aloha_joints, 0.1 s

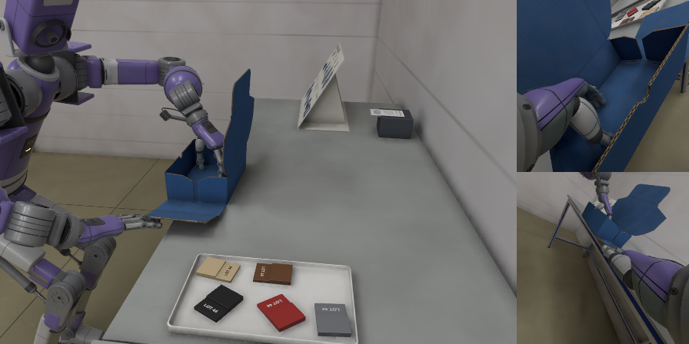R joints 137 94 -124 108 142 -35 -79, 444 -324 747, 18 25 -95, 56 77 31, 29, tips 56 104 74, 27 143 97, 5 153 102, -17 145 97. L joints 121 39 -90 109 57 -62 49, 563 42 797, 1 0 -100, -88 47 -1, 62, tips 15 -8 124, 24 -85 125, 6 -86 125, -10 -40 66. Torso joints 260. Base. Camera 849 -1053 1300, -13 90 -41, 99 14 1
[2.105, 0.678, -1.565, 1.903, 0.997, -1.078, 0.860, 0.65, 0.015, -0.008, 0.124, 0.024, -0.085, 0.125, 0.006, -0.086, 0.125, -0.010, -0.040, 0.066, 2.382, 1.637, -2.158, 1.881, 2.475, -0.619, -1.382, 0.30, 0.056, 0.104, 0.074, 0.027, 0.143, 0.097, 0.005, 0.153, 0.102, -0.017, 0.145, 0.097, 0.260, 0.000, 0.000, 0.000]

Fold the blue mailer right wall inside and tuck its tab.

[2.077, 0.677, -1.580, 1.892, 0.969, -1.056, 0.868, 0.62, 0.019, -0.015, 0.125, 0.024, -0.086, 0.125, 0.006, -0.094, 0.127, -0.010, -0.040, 0.066, 2.413, 1.563, -2.077, 1.805, 2.482, -0.740, -1.322, 0.31, 0.055, 0.104, 0.074, 0.027, 0.144, 0.097, 0.004, 0.154, 0.102, -0.018, 0.145, 0.097, 0.259, 0.000, 0.000, 0.000]
